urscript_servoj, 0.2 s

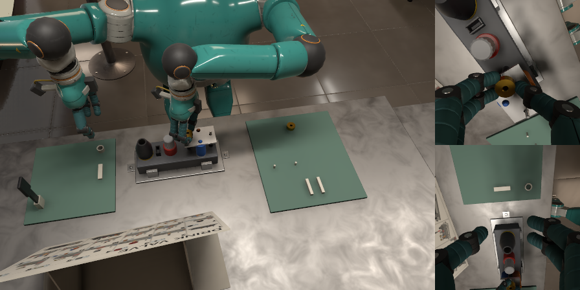R joints 119 87 -57 105 114 -112 -127, 446 -292 205, 0 1 -100, -100 1 0, 48, tips 0 -33 146, 12 32 146, -12 32 147. L joints 127 30 -67 87 -78 101 -128, 449 -70 125, 0 0 -100, -82 57 0, 17, tips 0 17 146, 12 -17 147, -12 -17 147. Torso joints 377. Base. Camera 979 -81 821, -56 9 -82, 16 99 1
servoj([2.0719, 1.5218, -0.9942, 1.8384, 1.9824, -1.9522, -2.2131]) # right
rq_move(158) # right
set_thumb([0.000, -0.033, 0.146]) # right
set_index([0.012, 0.032, 0.146]) # right
set_middle([-0.012, 0.032, 0.147]) # right
servoj([2.2215, 0.5301, -1.1626, 1.5236, -1.3683, 1.7611, -2.2304]) # left
rq_move(221) # left
set_thumb([0.000, 0.017, 0.146]) # left
set_index([0.012, -0.017, 0.147]) # left
set_middle([-0.012, -0.017, 0.147]) # left
set_torso([0.377])
set_base([0.000, 0.000, 0.0000])

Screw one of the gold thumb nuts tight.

servoj([2.0729, 1.5219, -0.9937, 1.8389, 1.9830, -1.9525, -2.2123]) # right
rq_move(157) # right
set_index([0.012, 0.031, 0.146]) # right
servoj([2.2050, 0.5271, -1.1390, 1.5292, -1.3851, 1.7783, -2.5385]) # left
rq_move(251) # left
set_thumb([0.000, 0.008, 0.142]) # left
set_index([0.012, -0.009, 0.144]) # left
set_middle([-0.012, -0.011, 0.144]) # left
